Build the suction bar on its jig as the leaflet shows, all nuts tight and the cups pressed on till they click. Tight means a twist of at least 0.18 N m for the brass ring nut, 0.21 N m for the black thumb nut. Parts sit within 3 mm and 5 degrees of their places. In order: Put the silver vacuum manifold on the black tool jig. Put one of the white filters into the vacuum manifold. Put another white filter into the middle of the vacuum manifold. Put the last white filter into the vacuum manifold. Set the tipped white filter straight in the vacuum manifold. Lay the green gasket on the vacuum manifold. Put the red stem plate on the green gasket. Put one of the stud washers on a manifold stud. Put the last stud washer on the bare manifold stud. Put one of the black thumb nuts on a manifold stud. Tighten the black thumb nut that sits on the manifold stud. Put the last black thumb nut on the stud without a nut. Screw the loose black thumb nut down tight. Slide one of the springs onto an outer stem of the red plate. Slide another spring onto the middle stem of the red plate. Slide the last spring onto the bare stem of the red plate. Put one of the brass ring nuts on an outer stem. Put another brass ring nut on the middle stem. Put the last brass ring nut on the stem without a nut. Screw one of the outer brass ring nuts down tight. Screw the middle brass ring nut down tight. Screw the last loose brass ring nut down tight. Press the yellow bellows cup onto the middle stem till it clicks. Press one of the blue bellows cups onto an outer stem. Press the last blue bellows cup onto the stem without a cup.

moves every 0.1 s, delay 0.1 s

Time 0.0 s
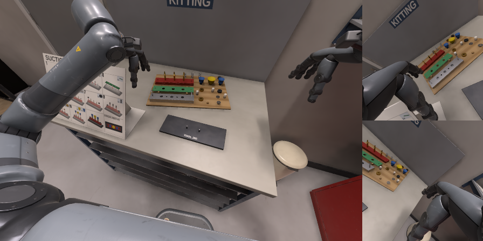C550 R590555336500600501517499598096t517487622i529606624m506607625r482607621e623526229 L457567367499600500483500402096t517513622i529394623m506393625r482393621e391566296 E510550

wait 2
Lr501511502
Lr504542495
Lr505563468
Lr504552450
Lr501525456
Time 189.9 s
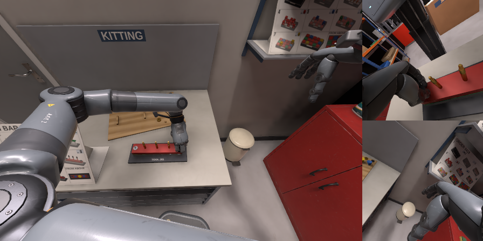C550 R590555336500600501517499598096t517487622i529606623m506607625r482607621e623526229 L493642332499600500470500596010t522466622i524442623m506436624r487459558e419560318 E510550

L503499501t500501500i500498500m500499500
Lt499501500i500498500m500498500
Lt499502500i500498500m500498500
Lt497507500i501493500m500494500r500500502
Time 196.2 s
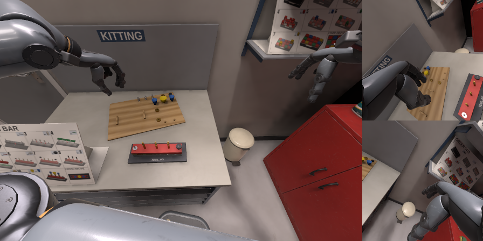C550 R590555336500600501517499598096t517487622i529606623m506607625r487540572e623526229 L440564345500600501455501411032t517478624i526429624m506429624r487460567e379518247 E510550

Rr500500497
B494500500
B480500500
B467500501
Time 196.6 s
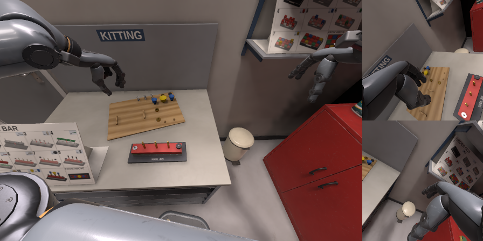C551 R590556336499600500517500598096t517487622i529606623m506607625r487540567e622526227 L440565344500600500455500411032t517478624i526429624m506429624r487460567e378518245 E510550

B462500504
B467500505
L499499498500500500500 B481500504
L501503507 B495500505
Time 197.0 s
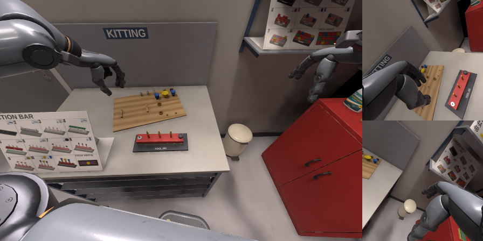C550 R590554337500600502517498598096t517487622i529606623m506607625r487540567e623526233 L440563345500600502455502411032t517478624i526429624m506429624r487460567e379518252 E510550

B501500507
B501500511
B500500516
B500500523
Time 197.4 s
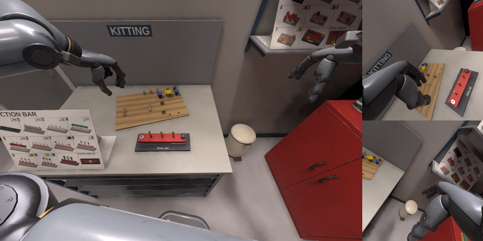C551 R590556336499600500517500598096t517487622i529606623m506607625r487540567e622526226 L440565344500600500455500411032t517478624i526429624m506429624r487460567e378518246 E510550

L497497493 B500500530
B500500537
R500502506 B500500542
B500500547
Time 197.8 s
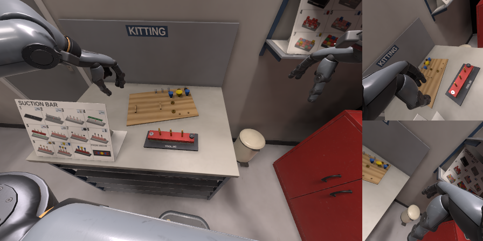C550 R590555336500600501517499598096t517487622i529606623m506607625r487540567e623526230 L440564345500600501455501411032t517478624i526429624m506429624r487460567e379518247 E510550

B500500552
L498499497 B500500556
B500500561
B499500565
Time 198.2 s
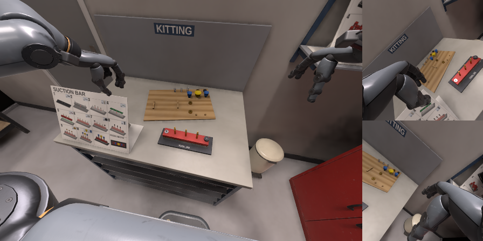C550 R590555336500600501517499598096t517487622i529606623m506607625r487540567e623526227 L439564345500600501455501411032t517478624i526429624m506429624r487460567e379518250 E510550

B499500569
R500501501 L500500500 B500500573
B500500577
B500500579
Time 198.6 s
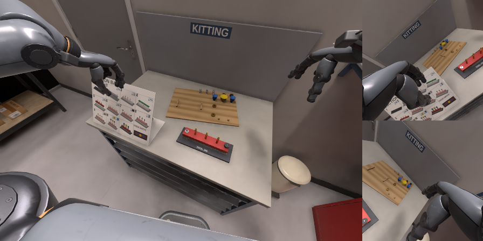C550 R590555336499600501517499598096t517487622i529606623m506607625r487540567e622526230 L439564344500600501455501411032t517478624i526429624m506429624r487460567e378518247 E510550

B500500581
R499499500 B500500583
B499500585
B499500586
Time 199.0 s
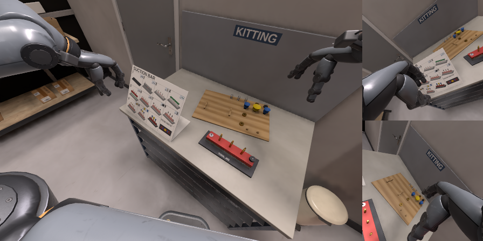C550 R590555337499600501517499598096t517487622i529606623m506607625r487540567e623526226 L439564344500600501455501411032t517478624i526429624m506429624r487460567e380518251 E510550

B500500587
B500500587
B500500586
B499500585
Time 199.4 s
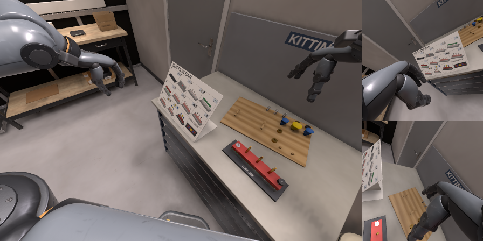C550 R590555337500600501517499598096t517487622i529606623m506607625r487540567e623526226 L439564344500600501455501411032t517478624i526429624m506429624r487460567e380518251 E510550

R500500499 B499500584
B500500582
B500500581
B500500578
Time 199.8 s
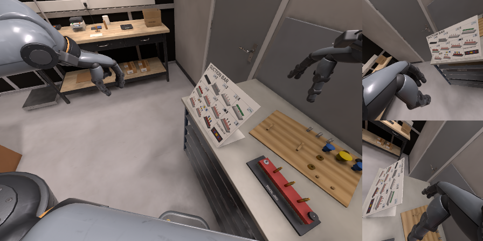C550 R590555337500600501517499598096t517487622i529606623m506607625r487540567e623526227 L439564344500600501455501411032t517478624i526429624m506429624r487460567e380518251 E510550

B500500576
B500500572
B499500568
B499500564
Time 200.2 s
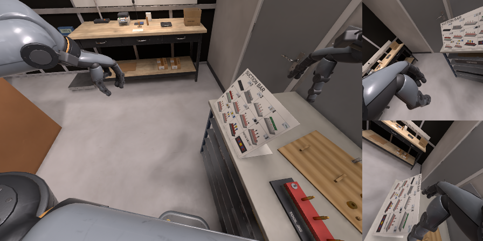C550 R590555336500600501517499598096t517487622i529606623m506607625r487540567e623526227 L439564344500600501455501411032t517478624i526429624m506429624r487460567e379518250 E510550

R501500499 B500500560
R501500499 B500500555
L501500501 B500500550
B500500545
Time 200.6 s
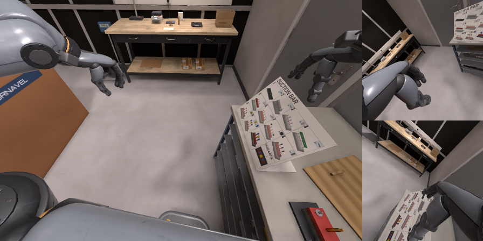C550 R590555336500600501517499598096t517487622i529606623m506607625r487540567e623526228 L439564344500600501455501411032t517478624i526429624m506429624r487460567e379518249 E510550

B500500539
B500500534
R501500499 B500500529
L501500500 B500500523
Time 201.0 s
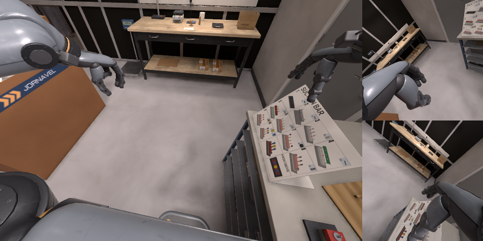C550 R590555336500600501517499598096t517487622i529606623m506607625r487540567e623526229 L439564345500600501455501411032t517478624i526429624m506429624r487460567e379518249 E510550

B500500517
R501500499 L502500500 B500500511
hold
B495500500
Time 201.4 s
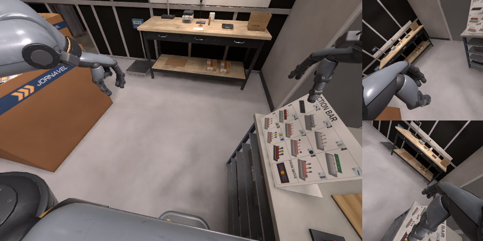C550 R590555336500600501517499598096t517487622i529606623m506607625r487540567e623526229 L440564345500600501455501411032t517478624i526429624m506429624r487460567e379518248 E510550

B484500499
B471500500
B460500501
B451500501
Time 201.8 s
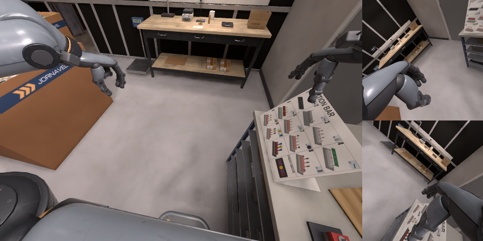C551 R590556336499600500517500598096t517487622i529606623m506607625r487540567e622526228 L440564344500600500455500411032t517478624i526429624m506429624r487460567e378518246 E510550

B443500501
B439500500
B437500500
B439500500
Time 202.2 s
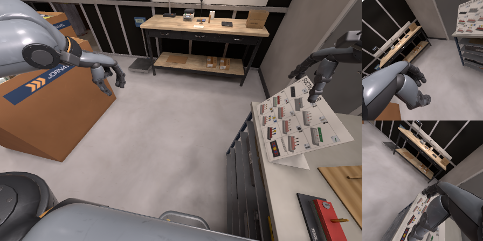C550 R590555336500600501517499598096t517487622i529606623m506607625r487540567e623526233 L440564345500600501455501411032t517478624i526429624m506429624r487460567e379518251 E510550

B443500500
B450500500
B459500500
B470500500
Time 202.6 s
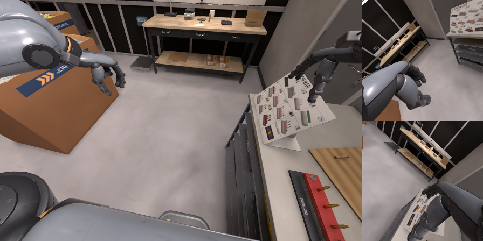C550 R590555336500600501517499598096t517487622i529606623m506607625r487540567e623526233 L440564345500600501455501411032t517478624i526429624m506429624r487460567e379518251 E510550

B482500500
B494500497
R501502505 B500500484
B501500466
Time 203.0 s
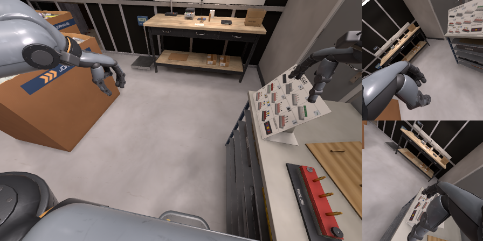C550 R590555336500600501517499598096t517487622i529606623m506607625r487540567e623526230 L440564345500600501455501411032t517478624i526429624m506429624r487460567e379518248 E510550

R502500500 L502500501 B500500448
R503499496 L503498498 B500500440
B500500439
B500500447
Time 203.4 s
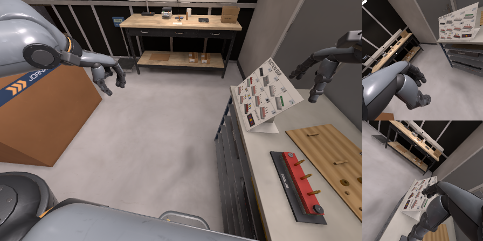C550 R590555336499600501517499598096t517487622i529606623m506607625r487540567e622525229 L440564345500600501455501411032t517478624i526429624m506429624r487460567e378518248 E510550

B500500461
B500500480
R497500501 L497501500 B504500496
B514500502
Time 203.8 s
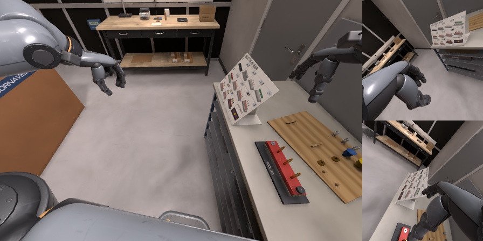C550 R590555336499600501517499598096t517487622i529606623m506607625r487540567e622525229 L440564345500600501455501411032t517478624i526429624m506429624r487460567e378518248 E510550

R499500502 B526500502
L501502505 B538500500
B549500500
B557500500
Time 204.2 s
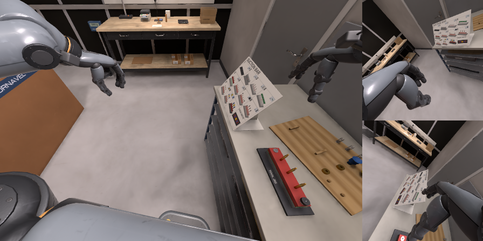C550 R590555336500600501517499598096t517487622i529606623m506607625r487540567e622526228 L440564345500600501455501411032t517478624i526429624m506429624r487460567e378518246 E510550

B561500500
B563500500
B561500500
B557500500
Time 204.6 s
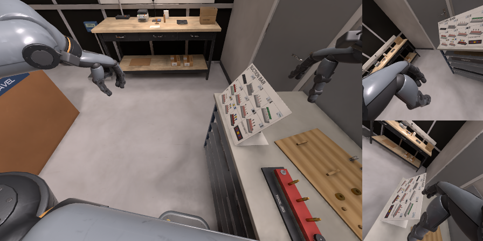C550 R590555336500600501517499598096t517487622i529606623m506607625r487540567e622526226 L440564345500600501455501411032t517478624i526429624m506429624r487460567e378518244 E510550

B549500500
B540500500
B528500500
B515500500
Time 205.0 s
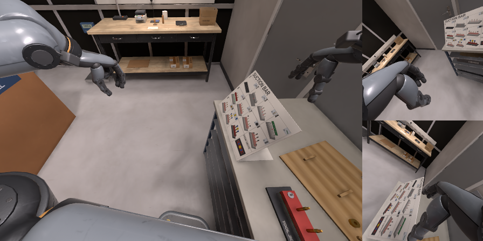C551 R590556336499600500517500598096t517487622i529606623m506607625r487540567e622526226 L440564344500600500455500411032t517478624i526429624m506429624r487460567e378518245 E510550

hold
hold
hold
hold
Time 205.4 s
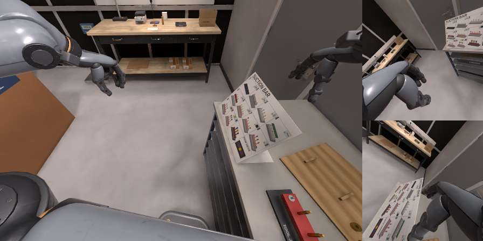C550 R590555336500600501517499598096t517487622i529606623m506607625r487540567e623526230 L440564345500600501455501411032t517478624i526429624m506429624r487460567e379518248 E510550

hold
hold
R500504500e500504500 L500504500e500504500
R500510498e500511500 L500510498e500511500
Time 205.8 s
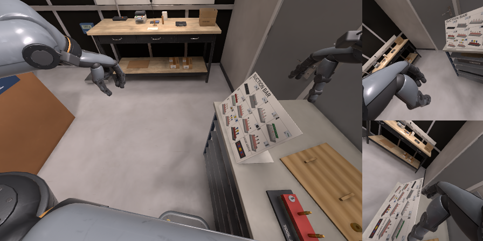C550 R590556336500600501517499598096t517487622i529606623m506607625r487540567e623526229 L440564345500600501455501411032t517478624i526429624m506429624r487460567e379518247 E510550

R500517498e500518500 L500518498e500518500
R500524500e500520499 L500524500e500520500
R500526501e500520499 L500526501e500520500
R500521501e500519500 L500521501e500519500
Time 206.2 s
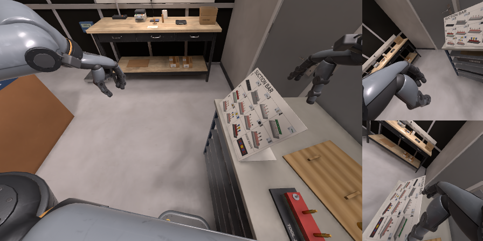C550 R590557336500600501517499598096t517487622i529606623m506607625r487540567e623525229 L440566345500600501455501411032t517478624i526429624m506429624r487460567e379517248 E510550

R500518500e500519500 L500518500e500519500
R500518499e500519500 L500519499e500519500
R500519499e500519500 L500519499e500519500
R500519500e500518500 L500518500e500519500
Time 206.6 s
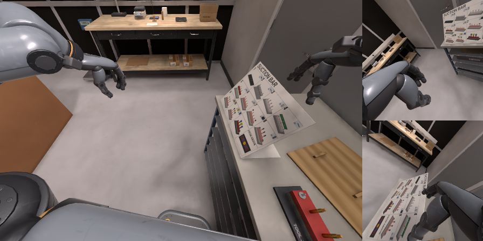C550 R590557336500600501517499598096t517487622i529606623m506607625r487540567e623525229 L440566345500600501455501411032t517478624i526429624m506429624r487460567e379517248 E510550

R500517501e500518500 L500517501e500518500
R500516501e500519501 L500517500e500518500
R500514500e500519501 L500514500e500519500
Re500513501 L500507500e500514500
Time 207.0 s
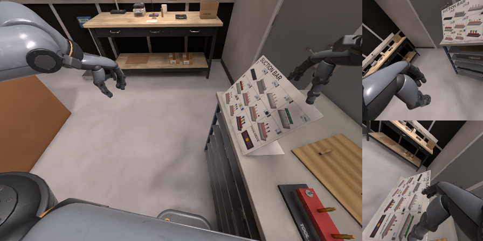C550 R590557336500600501517499598096t517487622i529606623m506607625r487540567e623525229 L440566345500600501455501411032t517478624i526429624m506429624r487460567e379517248 E510550

hold
hold
hold
hold
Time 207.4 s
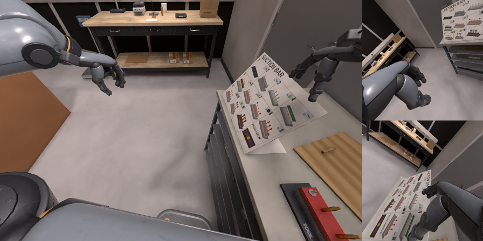C550 R590555336500600501517499598096t517487622i529606623m506607625r487540567e623526230 L440564345500600501455501411032t517478624i526429624m506429624r487460567e379518248 E510550

R500501500
E489498
E468495
E438490
E407486
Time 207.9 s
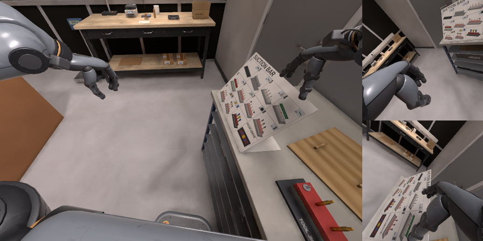C549 R578555346499600501506499600096t517487622i529606623m506607625r487540567e622526243 L427564337500600501465501406032t517478624i526429624m506429624r487460567e378518234 E503549

E379481
E357478
E345476
E341476
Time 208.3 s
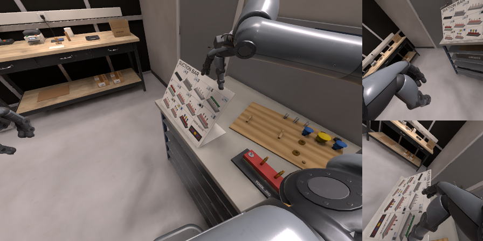C545 R516557369499600500459499591096t517487622i529606623m506607625r487540567e602527299 L387566291500600501513501401032t517478624i526429624m506429624r487460567e391520177 E476545

E345476
E359478
E381482
E409486
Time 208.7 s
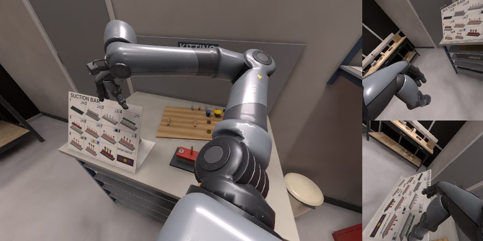C539 R427559350499600500412499547096t517487622i529606623m506607625r487540567e539529348 L373568209499600500571501430032t517478624i526429624m506429624r487460567e447522121 E438539

E442491
hold
hold
hold
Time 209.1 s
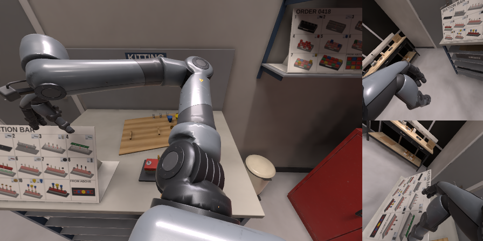C537 R399560328499600500403499523096t517487622i529606623m506607625r487540567e507530354 L382568178499600500587501450032t517478624i526429624m506429624r487460567e476522111 E423537

hold
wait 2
R506496507500505500500t500501500i500499500m500499500
R513492515500511500500t500506502i499494501m500493500
R522491526501515500500t500512502i499489501m500488500
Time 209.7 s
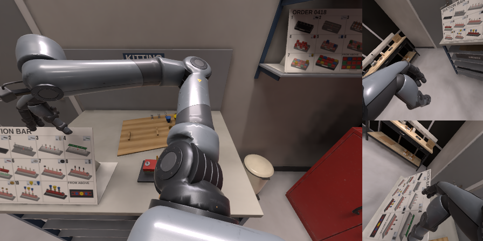C537 R399559328499600500403499525096t517487622i529606624m506607625r487540567e508529354 L383569177499600500587501451032t517478624i526429624m506429624r487460567e477522111 E423536

R530494535501516500500t500514502i499486501m500488500
R534498540500516500500t500511500i499488500m500488500
R535501542500515500500t500509499i499489500m500488500
R535503543500514499500t500508499i499489500m500488500
